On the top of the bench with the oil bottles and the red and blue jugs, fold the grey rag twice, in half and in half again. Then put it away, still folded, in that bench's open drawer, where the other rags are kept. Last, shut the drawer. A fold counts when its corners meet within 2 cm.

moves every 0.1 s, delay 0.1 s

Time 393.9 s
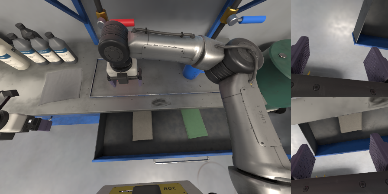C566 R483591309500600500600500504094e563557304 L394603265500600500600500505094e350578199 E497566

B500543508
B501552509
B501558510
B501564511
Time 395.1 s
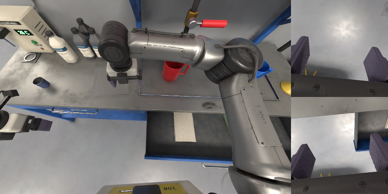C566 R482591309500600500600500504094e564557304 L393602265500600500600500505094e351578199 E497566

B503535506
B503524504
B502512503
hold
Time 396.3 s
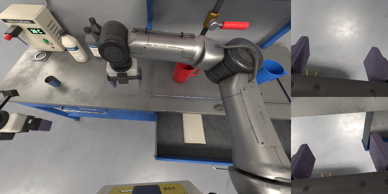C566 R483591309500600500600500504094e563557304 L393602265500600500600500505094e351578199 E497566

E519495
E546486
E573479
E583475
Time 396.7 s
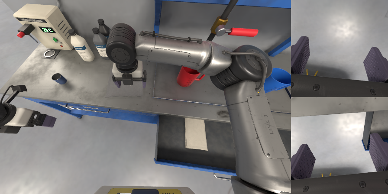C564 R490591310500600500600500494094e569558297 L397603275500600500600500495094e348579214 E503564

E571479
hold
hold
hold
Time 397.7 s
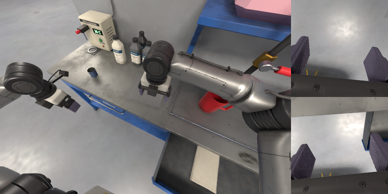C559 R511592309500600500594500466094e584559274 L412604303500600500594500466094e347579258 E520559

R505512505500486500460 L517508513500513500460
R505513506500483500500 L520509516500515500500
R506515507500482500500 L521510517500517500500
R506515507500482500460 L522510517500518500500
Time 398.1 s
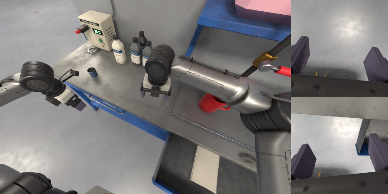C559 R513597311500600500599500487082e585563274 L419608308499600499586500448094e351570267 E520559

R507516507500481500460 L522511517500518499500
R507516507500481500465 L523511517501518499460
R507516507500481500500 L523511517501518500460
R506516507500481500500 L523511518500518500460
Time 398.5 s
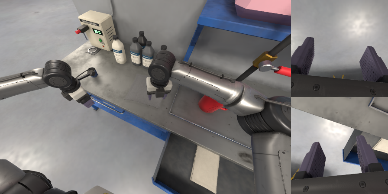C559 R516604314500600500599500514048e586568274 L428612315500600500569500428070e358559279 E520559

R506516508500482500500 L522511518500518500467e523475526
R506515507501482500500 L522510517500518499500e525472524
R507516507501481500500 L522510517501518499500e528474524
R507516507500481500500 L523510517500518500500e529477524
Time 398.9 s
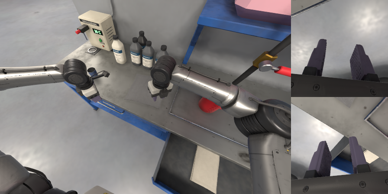C559 R518610317500600500592500540033e587572273 L438617323500600499548500412034e368549289 E520559

R506515507500481500500 L523511518500518500500e530483524
R506515507500481500500 L523511518500518500500e532484523
R506516507500481500500 L522511517501518500500e531484520
R507516507500482500500 L522510517501518500500e530490519
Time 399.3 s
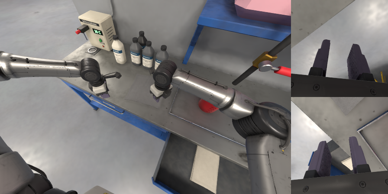C559 R521617320500600500577500564033e588575273 L447622330499600500524500403033e382541299 E520559

R507515507500482500500 L522510517500517499500e532490518
R506515507500481500500 L523511518500517499500e533493518
R506516507500481500500 L522511518500518500500
R506516507500482500500 L522511517500518500500
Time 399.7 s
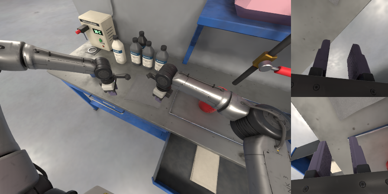C559 R523624323500600500557500582033e588578273 L457626337500600500498500400033e395539307 E520559

R506515506501483500500 L521510515500517500500
R505513506501484500500 L519508514501515500500
R505510505500487500500 L515507511501511500500
R503507504500491500500 L510505508500508499500
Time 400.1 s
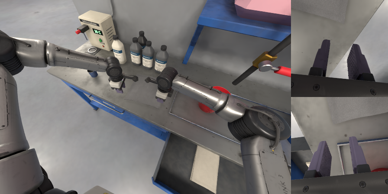C559 R526630326500600500536500593033e588581272 L465630343499600500475500403033e404542312 E520559

R501504502500495500500 L505503505500505499500
L501501502
hold
hold
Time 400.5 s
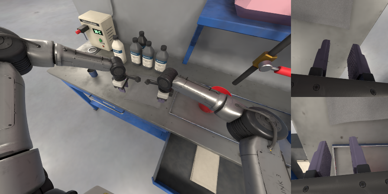C559 R526631326500600500530500596033e588581272 L467631345500600500470500405033e405543312 E520559

L500501500
R500505500e501502500 L500505500e501505500
R500513500e501510500 L500513500e501513500
R501522499e501520500 L500521499e500521500
R500525499e501524500 L500525499e500525501
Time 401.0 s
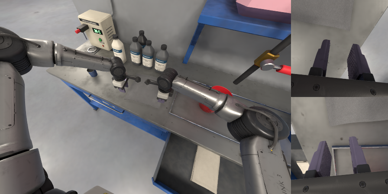C559 R526631326500600500530500595033e588582272 L467631345500600500470500405033e405544312 E520559

R500526500e500525500 L500527500e501525501
R500523501e500523500 L500523501e500523500
R500516500e501519500 L500516500e499519499
R500507500 L500507500e499510499
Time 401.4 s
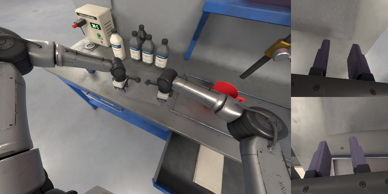C559 R527632326500600500530500595033e588582272 L467632345500600500470500405033e405544312 E520559

Le500503500
R500500501
hold
hold
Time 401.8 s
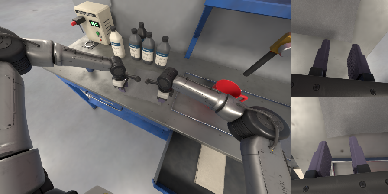C559 R527631326500600500530500595033e588581272 L467631345500600500470500405033e405543312 E520559

R495509499 L501509496
R491516499 L503517494500499500500
R490521498 L504522493
R493520499 L503521495
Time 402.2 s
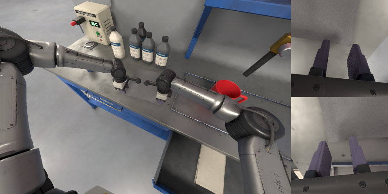C559 R524635326500600500530500595033e585584273 L468635343500600500471500404033e407545314 E520559

R496517500 L502517497e509503504
R499512500 L501511500e510499503
R500507500 L500505501
hold
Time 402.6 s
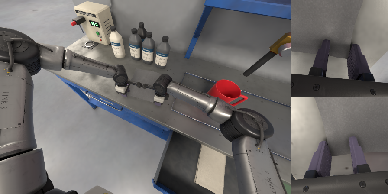C559 R523641326500600500530500595033e584586273 L469641343500600500471500404032e410545315 E520559

hold
R500503498500500501490 L499503498499500501490
R500503498500500501490 L499504498499500501490
R500502499500500500490 L499504498500500501490
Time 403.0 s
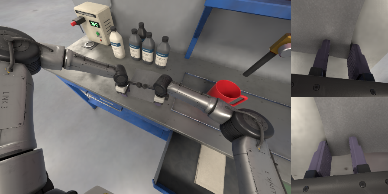C559 R523641326499600501530499595029e585587273 L469641343500600500471500404032e410545315 E520559

R500502498499500500490 L499503498500500500500
R500503498499500500490 L499503498499500500490
R500503498499500500490 L499503498499500500490
R500503498500500500490 L499504498499500501490
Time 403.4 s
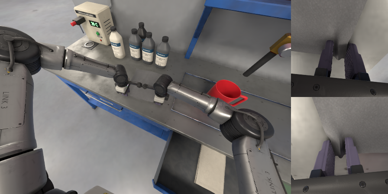C559 R523641326500600500530500595014e585587273 L469641343500600500471501404023e410545315 E520559

R500503498500500500493 L499504498499500501490
R500504498499500500494 L499503497499500500490
L499503497500500500493
L499504497500500500494
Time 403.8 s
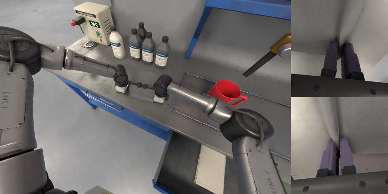C559 R523641326500600500530500595008e585587273 L469641343500600501471501404009e410545315 E520559

R500503498 L499504498499500501495
hold
hold
R500504498 L499504497500500500500
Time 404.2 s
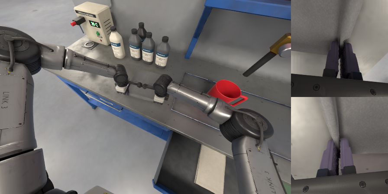C559 R523641326500600500530500595008e584587273 L469641343500600500471500404008e410545315 E520559

hold
L498503498
hold
L499504498
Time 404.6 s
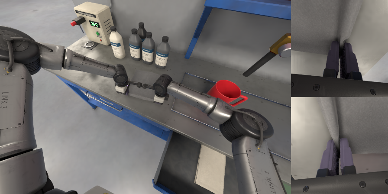C559 R523641326500600500530500595008e584587273 L469641343500600500471500404007e409545314 E520559

R500503498
hold
hold
R501504498
L499503498
hold
hold
hold
L499504498
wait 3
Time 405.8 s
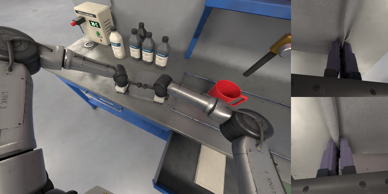C559 R523641326499600500530500595008e585587273 L469641343500600500471501404006e409545314 E520559

L499503498
hold
hold
hold
L499504498
hold
hold
hold
hold
L499503498
hold
hold
L499504498
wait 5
L499503498
hold
hold
R496499492 L496500494
R490495484 L491496488499501501500
R482494475500502500500 L483494481499503501500
R476494470500505500500 L478494478500505501500
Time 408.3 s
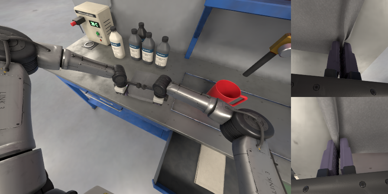C559 R520639322500600500530500595007e585586273 L466639340500600500470500405005e406543313 E520559

R472495466499507500500 L474494476500508500500
R471496465499507500500 L473496474499509500500
R472497463500507500500e490501504 L473496471499508500500
R473497463500507499500e490501504 L475497470500506501500
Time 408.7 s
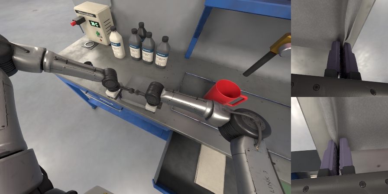C559 R508637308500600500539500592006e582587274 L456637329500600499460499408005e393541306 E520559

R476497462499505500500e489501504 L478497470500504501500
R478497463499502500500 L482497471
R483498468 L486498475
R488498475 L490499480
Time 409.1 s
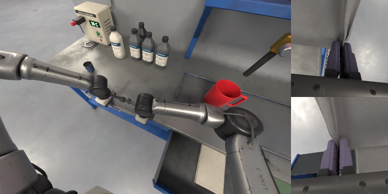C559 R499636293500600500544500590006e578588275 L447636317499600500455499410005e384541300 E520559

R494499486 L495499489
hold
L500500501
hold
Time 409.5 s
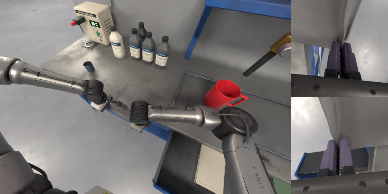C559 R496636288500600500544500590006e577588276 L445636313499600499456499410005e382541299 E520559

hold
L500501500504500495500
L500501500507500490500
L499501500509500487500e468521479
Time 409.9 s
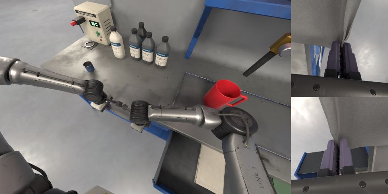C559 R496636288500600500544500590006e577588276 L445636313504600503456504410005e377543296 E520559

L499501500511500486500
L500501500512500485500
L501501500511500485500
L501501500511500486500
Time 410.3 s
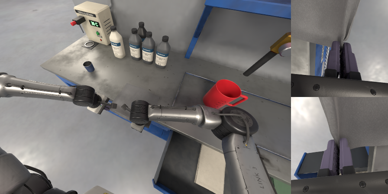C559 R496636288500600500544500590006e577588276 L445636313524596517459526413005e364554286 E520559

L500500500511500486500
L500499500512500485500
L499499500512500485500
L499500500511500485500
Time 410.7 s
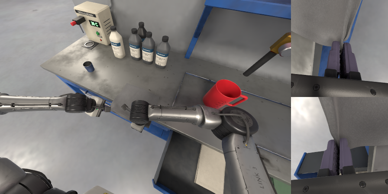C559 R496636288500600500544500590006e577588276 L446636313543585532466548419005e353569271 E520559

R500500500 L500500500511500485500
L500499500510500486500e488535463
L499499500508500489500
L499500500502500498500
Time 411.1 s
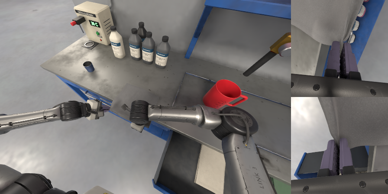C559 R496636288500600500544500590006e577588276 L445636313558569543478564427005e347583257 E520559

L500500501495500507500
L500500502491500513500
L500500502489500515500
L500501500489500515500
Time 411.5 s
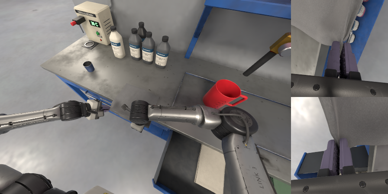C559 R496636288500600500544500590006e577588276 L445636313551577538472557423005e351573268 E520559

L500501500489500515500
L500501500488500516490
L500500500488500516500
L500500500488500516500
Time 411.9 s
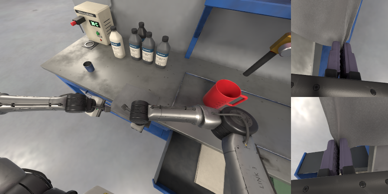C559 R496636288500600500544500590006e577588276 L445636313532592524461536415005e362555284 E520559

L499500500488500515500e533469529
L499499499489500515500
L500499500489500514500
L500499500491500513500
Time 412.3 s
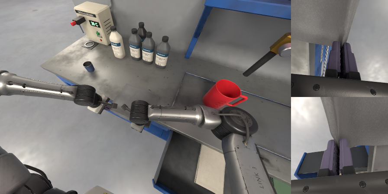C559 R496636288500600500544500590006e577588276 L445636313512599509456513411004e375544295 E520559

L500499500492500510500
L500499499495500506500
hold
hold
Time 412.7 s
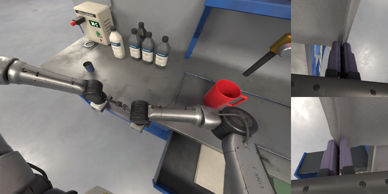C559 R496636288500600500544500590006e577588276 L445635313500600499455499410004e382540299 E520559

hold
hold
R500500500 L499500500
R499500500 L498500500 B500500499
R498500500 L498500500 B500500498
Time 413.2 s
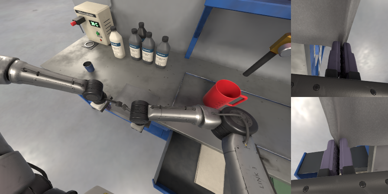C559 R496636288500600500544500590006e577588276 L445636313500600499456499410004e382540298 E520559

R498500500500499500500 L498500499500499500500 B500500497
R498500500 L497500499 B500500496
R497500500500499500500 L496500499 B500500495
R497500500 L495500499500499501500 B500500495
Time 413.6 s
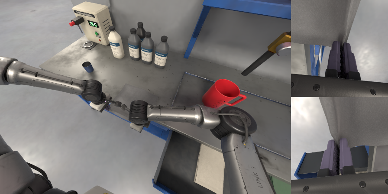C559 R495636288500600500543500590006e576588276 L444636313500600499456499410004e381540298 E520559

R497500500500499500500 L495500498 B500500495
R496500500500499500500 L495500498500498500500 B500500494
R495500500500498500500 L495500497 B500500493
R495500500 L494500497500499500500 B500500492
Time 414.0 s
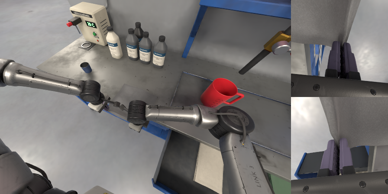C559 R493636288500600500541500591006e574588277 L442635312500600500458499409004e378541296 E520559

R496500501500499500500 L493500497500499500500 B500500492
R495500501500498500500 L493500497500498500500 B500500492
R494500500 L493500497500498500500 B500500491
R494500500500498500500 L492500497500498501500 B500500490
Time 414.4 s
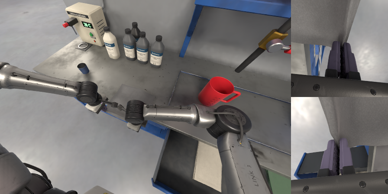C559 R491636288500600500539500592006e572588277 L439635311500600500460500408004e375541294 E520559

R494500500500498500500 L492500497500498501500 B500500490
R494500500500498500500 L492500496500498500500 B500500490
R493500500500498500500 L491501496500498500500 B500500489
R493500500500498500500 L491500496500498500500 B500500489
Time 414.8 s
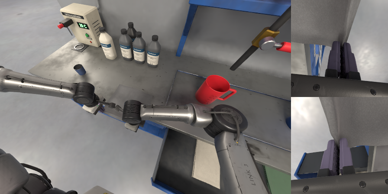C559 R488636288500600500536500593006e569588278 L436636309500600500463500407004e371543290 E520559

R493500500500498500500 L491500496499497500500 B500500489
R493500500500498500500 L491500495 B500500488
R493500499500497500500 L491500495500498500500 B500500488
R493500499500497500500 L491500495500497500500e489509489 B500500488
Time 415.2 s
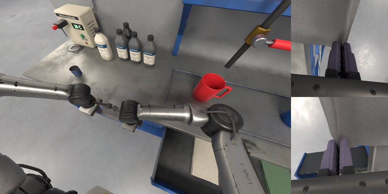C559 R485636288500600500533500594006e567588279 L432636307500600500466499406004e366546286 E520559

R493500500500498500500 L491500495e488510488 B500500488
R492500500500498500500 L491500495500498501500e487510488 B500500488
R492500500500498500500 L491500495500498501500e489510489 B500500488
R492500499500497500500 L490500495500497500500e489510487 B500500488
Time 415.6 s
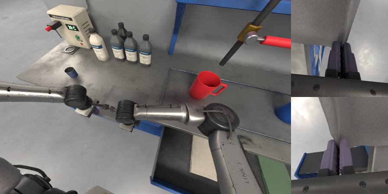C559 R482636288500600500530500595006e563588279 L428635305499600500470499405004e361550281 E520559

R493500499 L490500495500497500500e487511485 B500500488
R493500499500498500500 L491500495500498500500e489515486 B500500488
R493500499500498500500 L492500495500498500500e489515486 B500500489
R493500499500497500500 L492500495500498500500e490515486 B500500489
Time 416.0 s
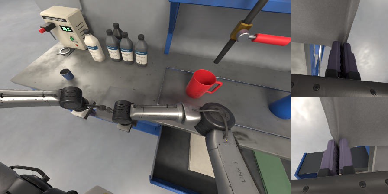C559 R479636288500600500527500596006e560588280 L424635303500600500473500404004e356555275 E520559

R493500499 L491500495500497500500 B500500489
R493500499500498500500 L492501495 B500500489
R494500499500498500500 L493501495500498501500e497499493 B500500489
R494500500500498500500 L493500495500498501500e499489495 B500500490
